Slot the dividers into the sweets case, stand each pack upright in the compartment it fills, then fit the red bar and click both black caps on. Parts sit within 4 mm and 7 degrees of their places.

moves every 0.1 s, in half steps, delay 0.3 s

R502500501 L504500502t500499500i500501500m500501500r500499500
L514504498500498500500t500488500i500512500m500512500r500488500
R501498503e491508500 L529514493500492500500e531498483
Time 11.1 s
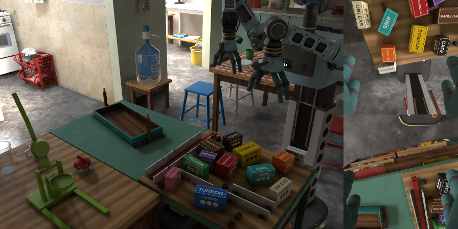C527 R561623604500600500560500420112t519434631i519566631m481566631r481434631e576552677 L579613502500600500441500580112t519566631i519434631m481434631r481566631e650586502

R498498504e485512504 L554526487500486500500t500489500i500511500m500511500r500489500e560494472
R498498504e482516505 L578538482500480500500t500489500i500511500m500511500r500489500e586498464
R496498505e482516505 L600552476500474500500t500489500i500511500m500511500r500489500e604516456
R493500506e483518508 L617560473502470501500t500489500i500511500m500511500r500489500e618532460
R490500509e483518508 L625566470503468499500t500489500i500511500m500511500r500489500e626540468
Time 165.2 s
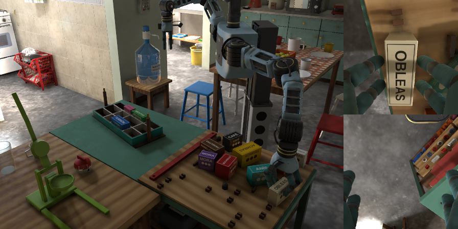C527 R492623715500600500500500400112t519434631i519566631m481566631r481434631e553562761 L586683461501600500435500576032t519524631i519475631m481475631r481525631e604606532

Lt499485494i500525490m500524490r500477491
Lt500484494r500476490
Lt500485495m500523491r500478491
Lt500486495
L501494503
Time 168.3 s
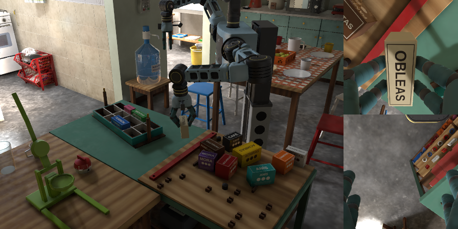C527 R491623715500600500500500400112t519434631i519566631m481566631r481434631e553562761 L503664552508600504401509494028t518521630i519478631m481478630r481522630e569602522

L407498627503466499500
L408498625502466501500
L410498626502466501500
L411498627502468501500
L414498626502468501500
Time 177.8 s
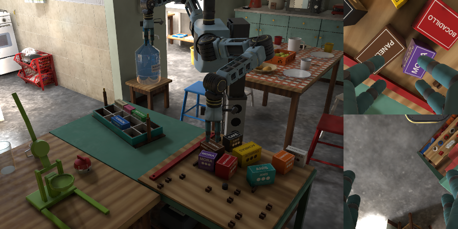C527 R464623740500600500499500400112t519434631i519566631m481566631r481434631e525562785 L539665513499600501494501400041t519529631i519472631m481472631r481528631e589593568

L615514408497480497500
L604514417497482497500
L592512429496484498500
L572508446496486498500
L554504461496490498500
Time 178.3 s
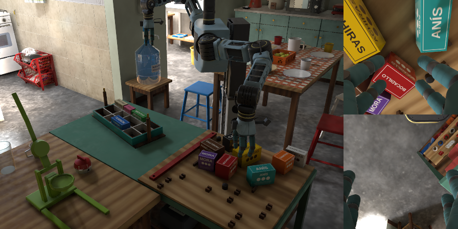C527 R464623740500600500499500400112t519434631i519566631m481566631r481434631e525562785 L566669491499600501511501401041t519529631i519472631m481472631r481528631e586598564

L532502477
L514500489
hold
hold
hold
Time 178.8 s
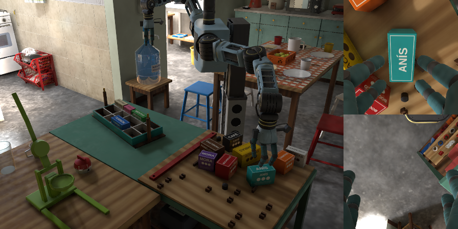C527 R464623740500600500499500400112t519434631i519566631m481566631r481434631e525562785 L576670484499600500517501401041t519529631i519472631m481472631r481528631e581602559

hold
hold
L501516503t500509500i500490500m500490501r500509500
L501534503t500510500m500489501r500510500
L501550503501500498500i500491500
L501556503m500495500
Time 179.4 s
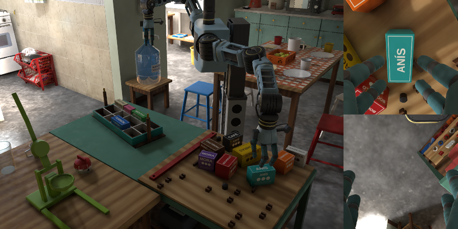C527 R464623740500600500499500400112t519434631i519566631m481566631r481434631e525562785 L576671484500600500517500401044t519530631i519470631m481471631r481530631e581602559

L499550502
L499538502
L501520503
hold
hold
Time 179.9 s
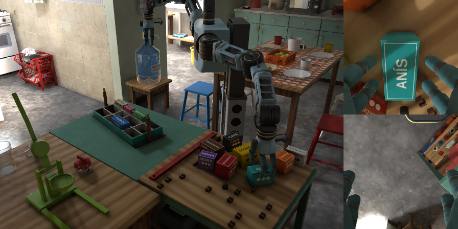C527 R464623740500600500499500400112t519434631i519566631m481566631r481434631e525562785 L575682484500600500516500401060t519538631i519462631m481461631r481538631e579607558

hold
hold
Lt500494500i500506500m500506500r500494500
Lt500488500i500512500m500512500r500488500
Lt500488500i500512500
Lt500499500i500502500m500502500r500498500
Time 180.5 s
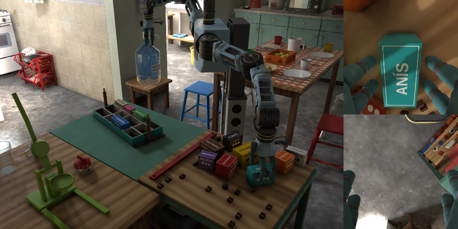C527 R464623740500600500499500400112t519434631i519566631m481566631r481434631e525562785 L576683484501600500517500401059t519537631i519462631m481462631r481537631e579608558

Lt500494499i500509499m500510498r500491498
Lt500487497i500519495m500519495r500481495
Lt500481494i500528490m500528490r500472490
Li500527491m500526491
L500496500i500526491
L499482502r500475491
L498462504t500485495e510484507
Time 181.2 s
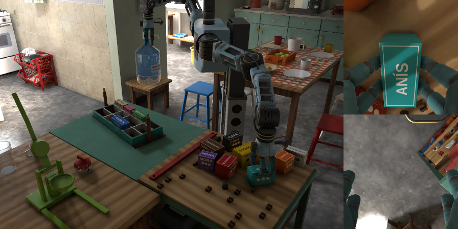C527 R464623740500600500499500400112t519434631i519566631m481566631r481434631e525562785 L576683484501600500517500401038t519527630i519472631m481472631r481527631e579608558

Re501498498 L486438516499502502500e527468518
L469420530499506502500e538456528
L446412548499510502500
L428416564499514502500
L408436580499516502500
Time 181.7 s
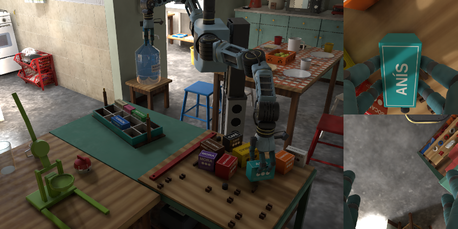C527 R464623740500600500499500400112t519434631i519566631m481566631r481434631e525562785 L573675486500600500515500401038t519527630i519472631m481472631r481527631e583603560

L394456591499520502500
L387468599499520502500e521470527
L384472600501522503500e513480519
L383474602501522503500e506482511
L383474602501522503500e496486500
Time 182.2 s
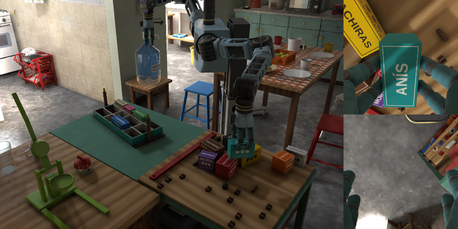C527 R464623740500600500499500400112t519434631i519566631m481566631r481434631e525562785 L553661502500600497503497400038t519527630i519472631m481472631r481527631e590591569

L383474602501522503500
L383474602501522503500
L384474600501522503500
L383474602501520503500e463498466
L384474600500520504500e453508458
